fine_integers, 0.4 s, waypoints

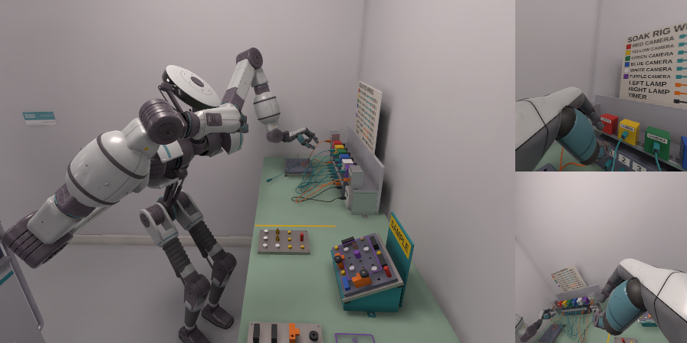R 494 -187 550, -36 80 -48, 86 48 15, 9, tips 21 37 153, 23 79 155, 9 54 92. L 308 759 197, 73 31 -61, -3 -88 -48, 13, tips 21 -35 153, 23 -81 155, 9 -55 93. Base. Camera 1070 -854 786, -55 74 -40, 81 58 -4
49366,-18671,55013,-10119,-19268,-7890,930,2110,3692,15301,2323,7885,15503,890,5438,9245,30837,75943,19663,-24601,3028,-10490,1272,2141,-3467,15301,2329,-8104,15465,886,-5453,9311,0,0,0

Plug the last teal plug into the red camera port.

49478,-18624,54942,-10047,-19220,-7980,940,2118,3645,15317,2319,7941,15475,885,5404,9220,28753,75470,18512,-22083,8558,-11807,1271,2155,-3462,15298,2324,-8121,15464,885,-5451,9319,5,6,3
